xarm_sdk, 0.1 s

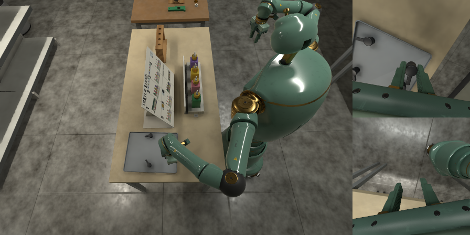R 361 -314 223, 0 0 -100, -94 35 0, 40. L 208 560 105, 0 0 -100, -83 56 0, 23. Base. Camera -18 704 1071, 34 -30 -89, -70 -71 -3
right.set_servo_cartesian([360.7, -313.7, 222.7, 179.8, -0.1, -110.5])
right.set_gripper_position(307)
left.set_servo_cartesian([207.7, 560.4, 104.6, -180.0, 0.1, -124.1])
left.set_gripper_position(179)
base.move(0.0, 0.0, 0.0)

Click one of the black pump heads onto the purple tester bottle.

right.set_servo_cartesian([360.9, -313.9, 222.6, 179.8, 0.0, -110.5])
left.set_servo_cartesian([211.9, 548.6, 127.3, -180.0, 0.1, -115.1])
left.set_gripper_position(126)
base.move(0.0, 0.1, 0.0)
